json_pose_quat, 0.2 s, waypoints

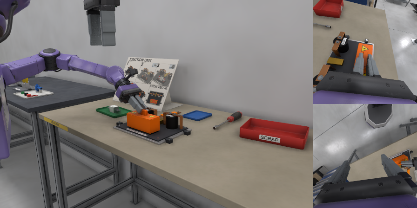R 369 -322 378, 0 0 -100, 0 100 0, 94. L 603 -19 103, 24 -77 -59, -95 -30 1, 14. Base. Camera 187 -936 381, 45 86 -25, 88 -47 -2
{"right": {"position": [0.369, -0.322, 0.378], "rotation": [0.000, -0.001, 1.000, 0.001], "gripper": 0.094}, "left": {"position": [0.603, -0.019, 0.103], "rotation": [0.271, 0.719, -0.526, 0.366], "gripper": 0.014}, "base": [0.000, 0.000, 0.000]}

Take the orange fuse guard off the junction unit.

{"right": {"position": [0.368, -0.322, 0.378], "rotation": [0.001, -0.001, 1.000, 0.000]}, "left": {"position": [0.603, -0.019, 0.132], "rotation": [0.270, 0.718, -0.526, 0.367], "gripper": 0.000}}
